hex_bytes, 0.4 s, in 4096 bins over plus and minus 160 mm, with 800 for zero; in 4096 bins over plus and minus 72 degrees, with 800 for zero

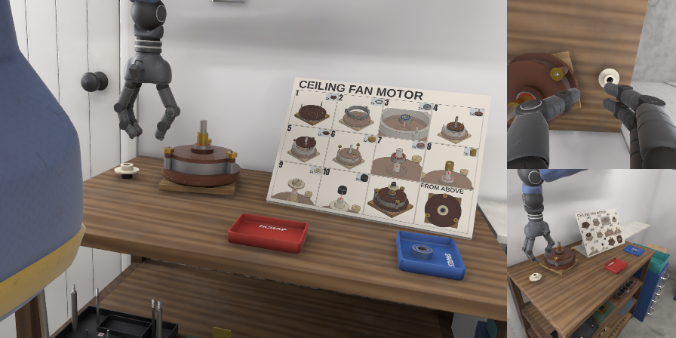R -236 228 1125, 0 100 1, -97 -1 24, 40, tips 0 -32 176, 15 31 178, -15 31 178. Base. Camera 350, 2 26 96, 100 -7 0

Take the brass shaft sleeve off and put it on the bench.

7594EF507800800800C428008098068007EC809800800800800800800
